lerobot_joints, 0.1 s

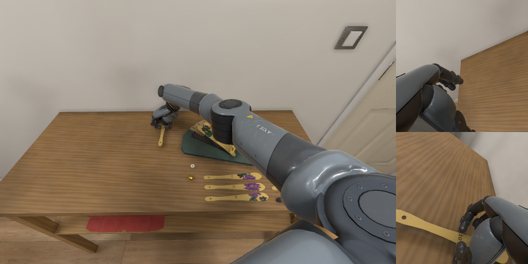R joints 72 21 -73 24 115 -48 -50, 746 -135 16, -2 1 -100, 62 78 -1, 6, tips 17 29 109, 25 59 109, 6 44 66, -13 41 59. L joints 25 61 7 128 60 -103 37, 516 320 346, 0 0 -100, -100 0 0, 96, tips 17 13 122, 29 -106 123, 6 -107 125, -18 -107 121. Torso joints 678. Base. Head -25 46. Camera 124 -34 614, 63 -30 -72, -42 -91 0
{"right_j1.pos": 71.9, "right_j2.pos": 21.3, "right_j3.pos": -73.5, "right_j4.pos": 24.4, "right_j5.pos": 115.2, "right_j6.pos": -47.9, "right_j7.pos": -50.1, "right_grip.pos": 6, "right_thumb_x.pos": 17.1, "right_thumb_y.pos": 29.3, "right_thumb_z.pos": 108.6, "right_index_x.pos": 25.0, "right_index_y.pos": 58.7, "right_index_z.pos": 108.7, "right_middle_x.pos": 5.6, "right_middle_y.pos": 44.3, "right_middle_z.pos": 66.5, "right_ring_x.pos": -13.4, "right_ring_y.pos": 41.3, "right_ring_z.pos": 59.4, "left_j1.pos": 25.3, "left_j2.pos": 61.0, "left_j3.pos": 6.7, "left_j4.pos": 128.5, "left_j5.pos": 60.4, "left_j6.pos": -103.2, "left_j7.pos": 36.9, "left_grip.pos": 100, "left_thumb_x.pos": 16.8, "left_thumb_y.pos": 12.6, "left_thumb_z.pos": 122.0, "left_index_x.pos": 29.1, "left_index_y.pos": -106.0, "left_index_z.pos": 123.5, "left_middle_x.pos": 5.6, "left_middle_y.pos": -106.9, "left_middle_z.pos": 124.6, "left_ring_x.pos": -18.0, "left_ring_y.pos": -107.0, "left_ring_z.pos": 121.0, "t1.pos": 677.7, "forward.pos": 0.0, "left.pos": 0.0, "turn_left.pos": 0.0, "pan.pos": -25.1, "tilt.pos": 45.9}

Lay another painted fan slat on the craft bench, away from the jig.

{"right_j1.pos": 68.6, "right_j2.pos": 18.2, "right_j3.pos": -55.4, "right_j4.pos": 21.6, "right_j5.pos": 97.5, "right_j6.pos": -51.2, "right_j7.pos": -51.0, "right_grip.pos": 0, "right_thumb_x.pos": 18.0, "right_thumb_y.pos": 33.3, "right_thumb_z.pos": 107.1, "right_index_x.pos": 25.1, "right_index_y.pos": 55.6, "right_index_z.pos": 107.5, "right_middle_x.pos": 5.6, "right_middle_y.pos": 44.2, "right_middle_z.pos": 66.6, "right_ring_x.pos": -13.3, "right_ring_y.pos": 41.3, "right_ring_z.pos": 59.3, "left_j1.pos": 25.6, "left_j2.pos": 61.1, "left_j3.pos": 6.6, "left_j4.pos": 128.4, "left_j5.pos": 60.6, "left_j6.pos": -103.4, "left_j7.pos": 37.0, "left_grip.pos": 100, "left_thumb_x.pos": 16.8, "left_thumb_y.pos": 12.6, "left_thumb_z.pos": 122.0, "left_index_x.pos": 29.1, "left_index_y.pos": -106.0, "left_index_z.pos": 123.5, "left_middle_x.pos": 5.6, "left_middle_y.pos": -106.9, "left_middle_z.pos": 124.6, "left_ring_x.pos": -18.0, "left_ring_y.pos": -107.0, "left_ring_z.pos": 121.0, "t1.pos": 675.6, "forward.pos": 0.0, "left.pos": 0.0, "turn_left.pos": 0.0, "pan.pos": -25.1, "tilt.pos": 45.9}
